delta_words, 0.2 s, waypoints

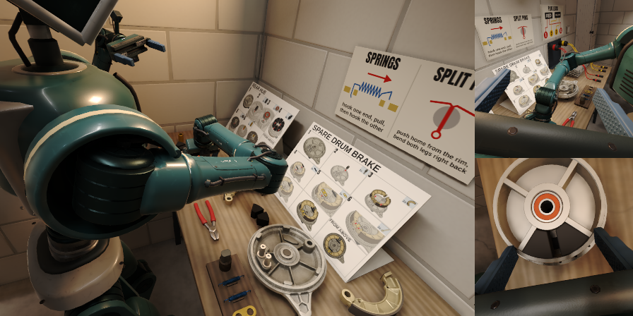R -109 512 764, -16 91 39, 92 0 39, 102. L -269 143 782, 81 7 -58, -58 25 -78, 110. Base. Camera 1454, 4 54 84, 100 -7 0

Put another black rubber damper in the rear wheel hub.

R left 1 up 76 away 1 tipaway 1 L right 0 B500500499
